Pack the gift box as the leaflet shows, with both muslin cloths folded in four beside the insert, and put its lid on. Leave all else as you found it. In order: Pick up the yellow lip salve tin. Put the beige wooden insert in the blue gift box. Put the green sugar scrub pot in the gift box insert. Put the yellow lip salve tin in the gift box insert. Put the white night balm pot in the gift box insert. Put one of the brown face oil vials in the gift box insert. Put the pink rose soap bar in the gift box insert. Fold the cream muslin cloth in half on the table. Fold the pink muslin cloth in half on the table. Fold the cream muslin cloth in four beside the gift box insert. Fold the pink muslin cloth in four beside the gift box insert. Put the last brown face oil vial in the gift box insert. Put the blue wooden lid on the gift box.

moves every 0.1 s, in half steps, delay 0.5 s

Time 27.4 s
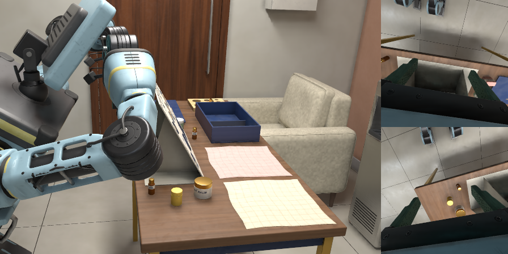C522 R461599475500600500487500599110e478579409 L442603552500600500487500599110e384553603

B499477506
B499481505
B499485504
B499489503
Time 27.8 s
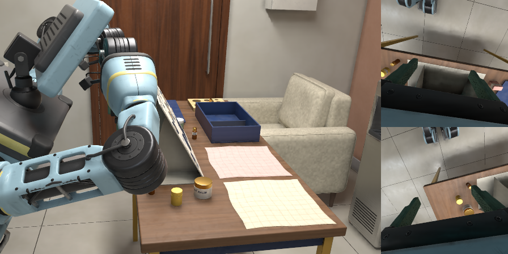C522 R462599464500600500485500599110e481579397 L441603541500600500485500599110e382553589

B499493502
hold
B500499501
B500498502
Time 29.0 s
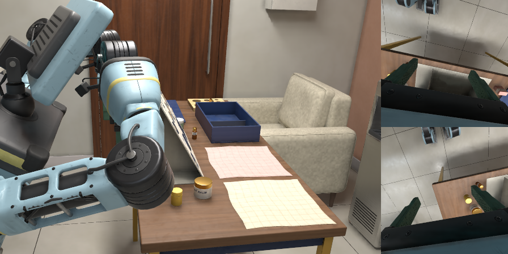C522 R464599454500600500481500598110e484579388 L439603530500600500481500598110e379553577

B500483517
B500481519
B500480521
B500478523
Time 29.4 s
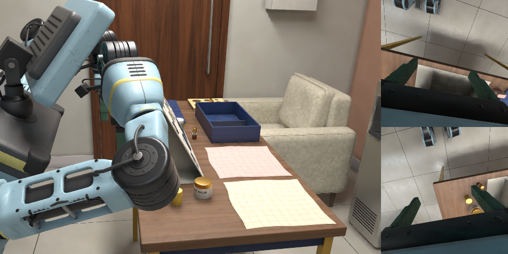C522 R465599452500600500477500597110e487579388 L437603527500600500477500597110e375553572

B501477524
B501475525
B501474527
B501473528
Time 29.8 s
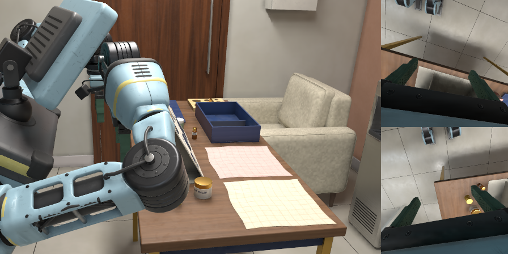C522 R466599450500600500472500596110e492579386 L434603522500600500472500596110e369553564

B501472529
B500471530
B501469532
B501468533
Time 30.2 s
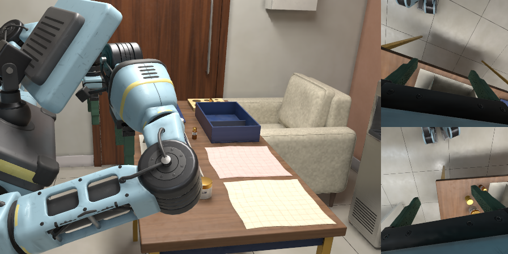C522 R467599446500600500464500593110e499579385 L430603516500600500464500593110e362553553

B501467534
B501466535
B501465536
B501465537
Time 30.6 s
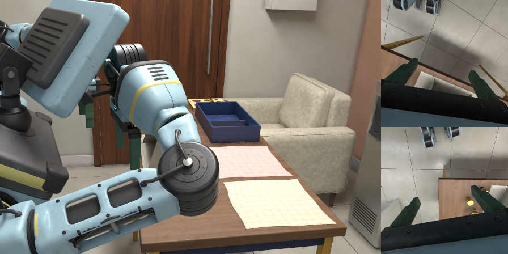C522 R469599443500600500457500590110e507579385 L427603510500600500457500590110e356553539

B501464538
B502462539
B502462539
B501461539
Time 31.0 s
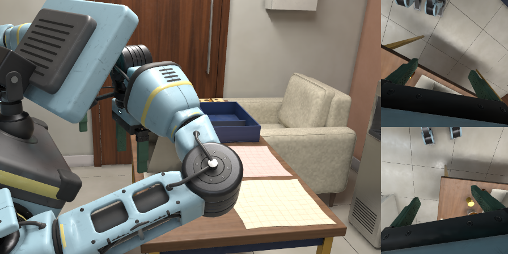C522 R473599438500600500447500585110e516579385 L423603500500600500447500585110e349553522

B501461540
B501461541
B502460542
B502459542
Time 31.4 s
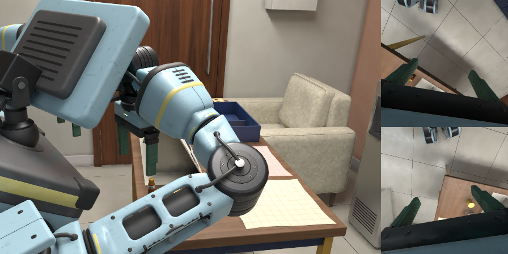C522 R477599434500600500437500578110e526579386 L420603490500600500437500578110e344553503

B502459542
B501459542
B501459542
B502459543
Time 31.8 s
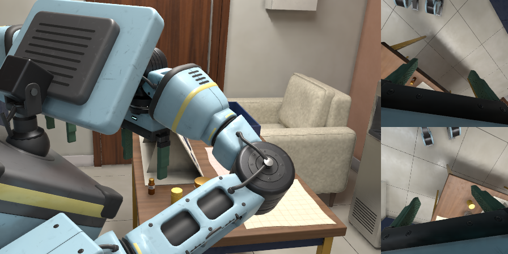C522 R481599431500600500428500569110e536579389 L418603478500600500428500569110e341553482

B502459543
B501459542
B501459542
B502459542
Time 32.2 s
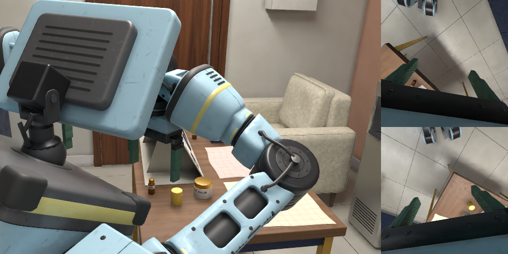C522 R487599427500600500420500560110e546579393 L418603467500600500420500560110e341553461

B502460542
B502460541
B501460541
B501461540
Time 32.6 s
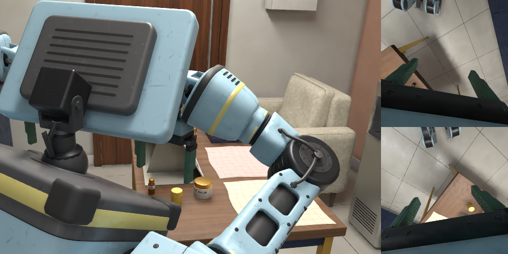C522 R493599425500600500413500549110e556579398 L419603455500600500413500549110e344553439

B501462540
B502462539
B502463538
B501464538
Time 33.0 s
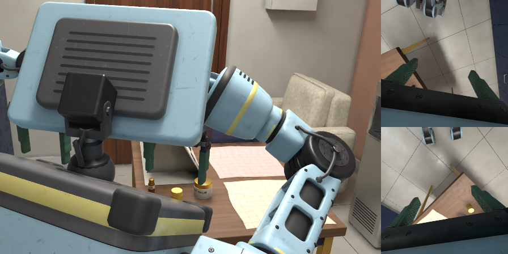C522 R498599424500600500408500539110e565579405 L422603445500600500408500539110e349553419

B501464537
B501465536
B501466535
B501467534
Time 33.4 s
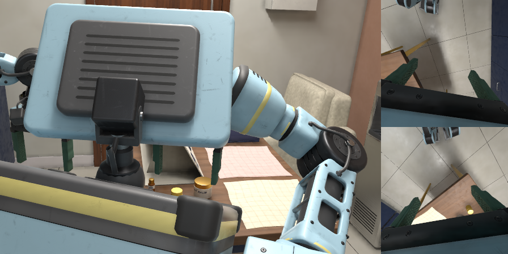C522 R504599422500600500403500526110e572579412 L426603434500600500403500526110e357553400

B501468533
B501469532
B501470531
B501472529
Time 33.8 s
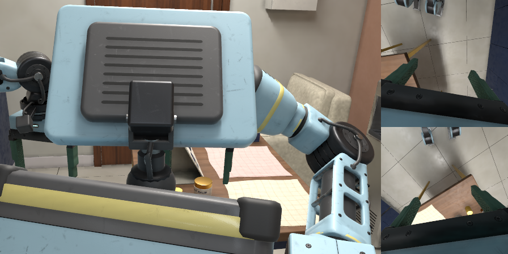C522 R510599422500600500401500515110e578579419 L431603424500600500401500515110e365553383

B500473528
B500474527
B501475526
B501477524
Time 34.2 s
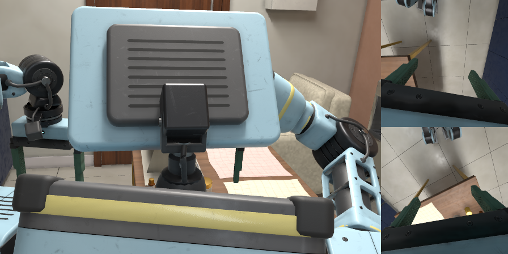C522 R515599422500600500400500505110e583579426 L436603417500600500400500505110e375553370

B500478522
B500479521
B500481520
B500483518
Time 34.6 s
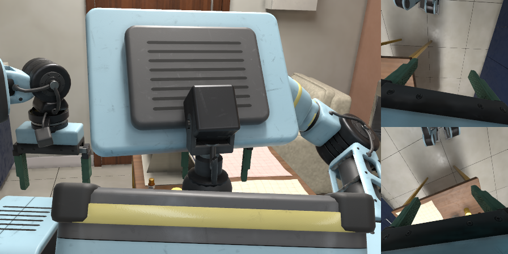C522 R518599423500600500400500497110e586579432 L440603411500600500400500497110e383553359

B501484516
B501485515
B500487513
B500489512
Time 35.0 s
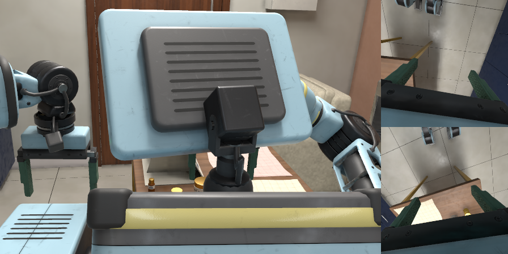C522 R521599423500600500400500491110e589579437 L444603407500600500400500491110e391553351

B500491510
B500493508
B500494506
B500495504
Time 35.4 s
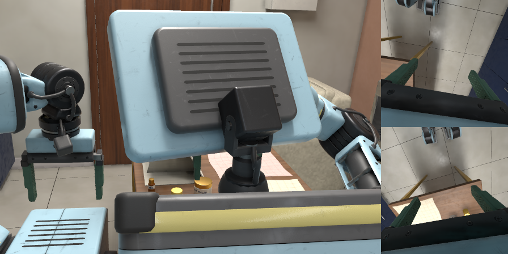C522 R524599424500600500401500487110e590579441 L447603404500600500401500487110e397553346

B500497503
hold
hold
hold
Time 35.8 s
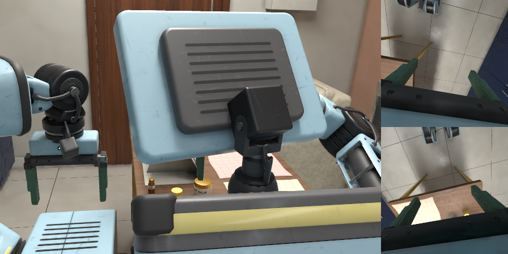C522 R525599425500600500401500484110e591579443 L449603402500600500401500484110e400553343

hold
hold
hold
L497500500502498499500
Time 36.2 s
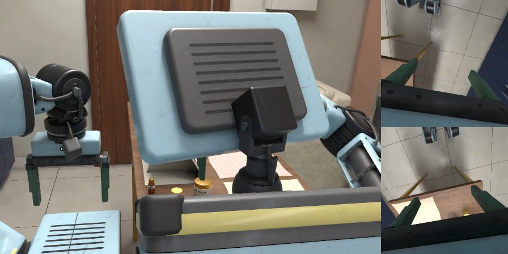C522 R525599425500600500401500483110e591579444 L449603402500600500401500483110e400553342

L494498502503494498500
L490498503504490495500
L484496505504486492500
L479496505506482491500e486520478
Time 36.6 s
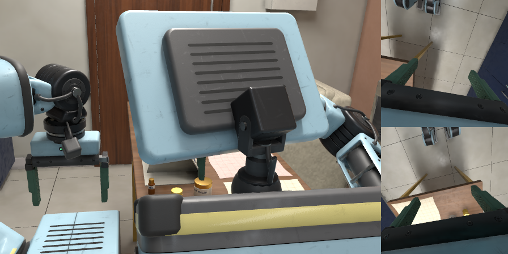C522 R525599425500600500401500483110e591579444 L449603402500600500401500483110e400553342

L478496507509480488500e485524474
L476496508509476486500e481534472
L473498510510474483500e478544474
L471500511510472480500e477552475
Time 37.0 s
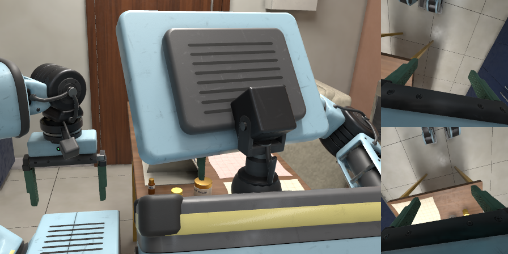C522 R525599425500600500401500483110e591579444 L447602403504600503403504476110e398556340

L470502513509470478500e475558476
L471504514508470477500e476564481
L473508517508470474500e476570485
L478510521507470470500e477576492
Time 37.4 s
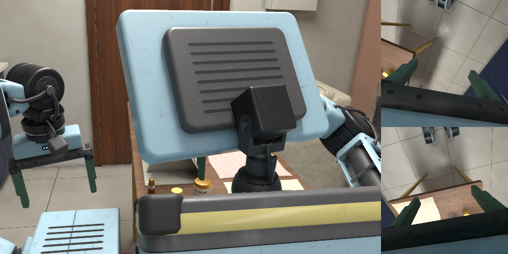C522 R525599425500600500401500483110e591580444 L442602404513599511410517460110e394563334

L483512525506470468500e480580500
L490516530503472468500e484582515
L499518536501476467500e485584526
L509518543499482466500e490582540
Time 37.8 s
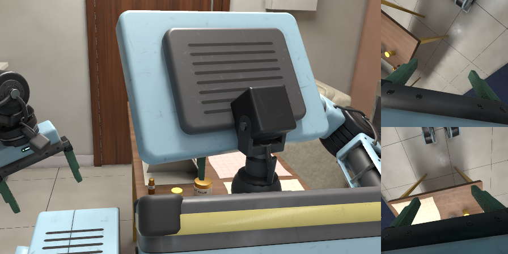C522 R525599425500600500401500483110e591580444 L436602407525595520423532445110e389577330

L516518548499486468500e494582552
L521518552498494474500e499576563
L527518557500502480500e506566575
L532520561500510487500e512554583
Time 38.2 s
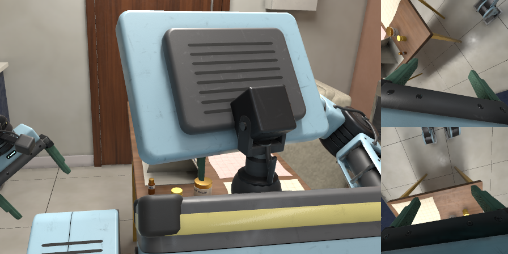C522 R525599425500600500401500483110e591579444 L433606414544584532450552431110e385595333

L539522563500516493500e518544591
L549520566502520499500e524532599
L560518565502522503500e531520602
L569516563500526507500e537506604
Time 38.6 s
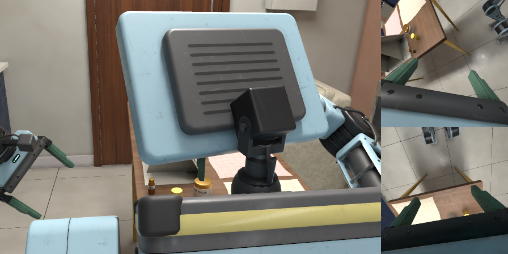C522 R525599425500600500401500483110e591579444 L438610425559574533465560428110e385612346

L577516560500528510500e542492603
L578518554499530516500e546482598
L576518548499530518500e551474592
L577516543500530520500e555466584
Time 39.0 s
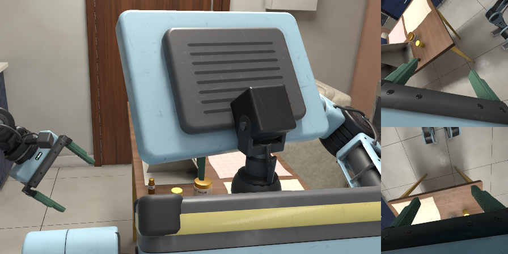C522 R525599425500600500401500483110e591580444 L448614439565572524456561434110e390619368

L573514538501528524500e556460575
L567514533502526526500e557454570
L560510530503524528500e557452560
L552508526504520529500e557448553
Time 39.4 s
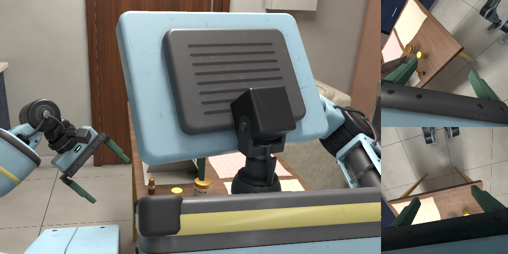C522 R525599425500600500401500483110e591580444 L465618451560579509436555446110e400616390

L545506521504518529500e555446544
L537506520504516529500e556450538
L532500519504516529500e551450529
L525500517505514526500e549456526
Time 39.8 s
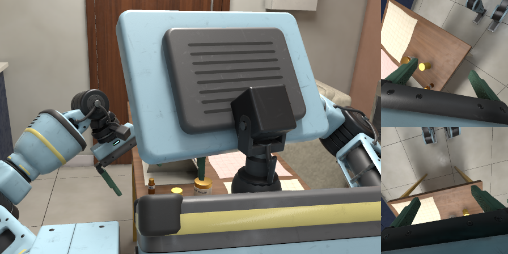C522 R525599425500600500401500483110e591580444 L479621459545589498417541461110e413606405

L518498514505510524500e542462519
L512494513505508521500e538464514
L510496510504506519500e533468511
L507496510502504516500e528476507
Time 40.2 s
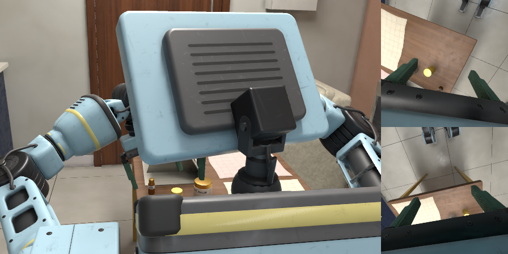C522 R525599425500600500401500483110e591579444 L487622463526596497407524472110e425595413

L505496506504504512500e522480506
L504498505503504508500e511486502
L502498503501502504500e508492501
hold
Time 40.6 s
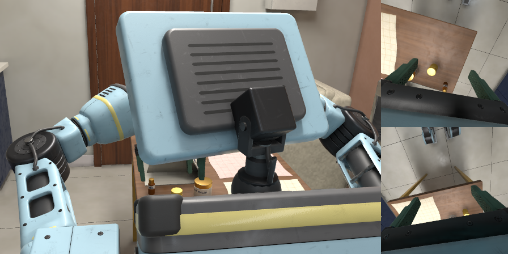C522 R525599425500600500401500483110e591580444 L491621466509600498402508480110e433588417

L500502500
hold
hold
L503510510500500500491
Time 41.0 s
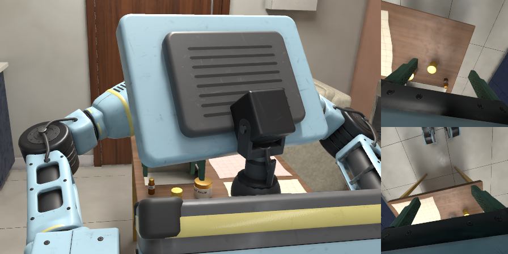C522 R525599425500600500401500483110e591580444 L492620467500600500402500483110e436584417

L505518521500500500475
L510528530
L512532536500500500482
L513534540
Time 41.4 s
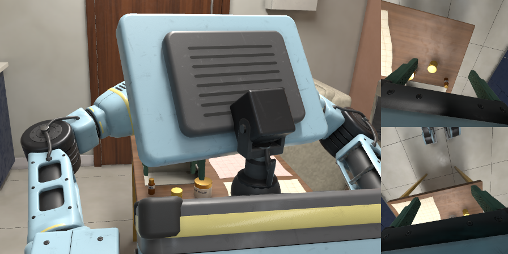C522 R525599425500600500401500483110e591580444 L492620467500600500402500483110e437584417

L513534540502500499482
L512536536
L508538531501500502496
L507534522
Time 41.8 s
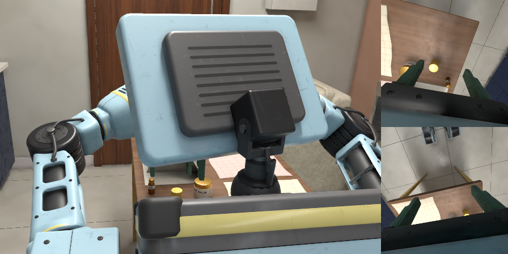C522 R525599425500600500401500483110e591580444 L494625472500600499402500483078e441587420

L505530514
L502528506
L501530504
L501530502
